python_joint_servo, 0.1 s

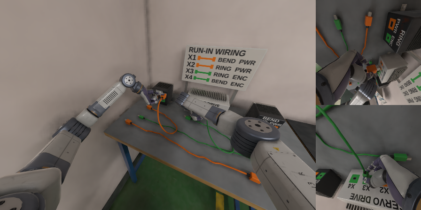R joints 83 -2 -96 46 46 -96 -71, 712 -136 50, 49 -86 -14, -5 13 -99, 5, tips 15 32 124, 16 59 125, 7 45 63, -10 42 56, -22 42 51. L joints 61 41 -40 85 90 -75 147, 670 153 161, 43 -90 -8, 4 -7 100, 7, tips 15 -32 124, 15 -64 125, 7 -45 63, -10 -43 56, -22 -42 51. Torso joints 629. Base. Head 16 36. Camera 134 24 497, 78 22 -59, 28 -96 0
right.servo_j([1.456, -0.030, -1.671, 0.795, 0.809, -1.667, -1.231])
right.gripper.move(0.005)
right.move_thumb(0.015, 0.032, 0.124)
right.move_index(0.016, 0.059, 0.125)
right.move_middle(0.007, 0.045, 0.063)
right.move_ring(-0.010, 0.042, 0.056)
right.move_little(-0.022, 0.042, 0.051)
left.servo_j([1.058, 0.709, -0.697, 1.481, 1.569, -1.307, 2.560])
left.gripper.move(0.007)
left.move_thumb(0.015, -0.032, 0.124)
left.move_index(0.015, -0.064, 0.125)
left.move_middle(0.007, -0.045, 0.063)
left.move_ring(-0.010, -0.043, 0.056)
left.move_little(-0.022, -0.042, 0.051)
torso.move(0.629)
base.move(0.000, 0.000, 0.000)
head.move(0.281, 0.629)

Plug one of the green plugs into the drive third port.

right.servo_j([1.454, -0.045, -1.670, 0.756, 0.807, -1.650, -1.249])
right.gripper.move(0.000)
right.move_thumb(0.018, 0.050, 0.118)
right.move_index(0.019, 0.042, 0.119)
right.move_little(-0.021, 0.041, 0.051)
left.servo_j([1.059, 0.707, -0.698, 1.477, 1.569, -1.308, 2.558])
left.gripper.move(0.000)
left.move_thumb(0.019, -0.068, 0.107)
left.move_index(0.022, -0.029, 0.107)
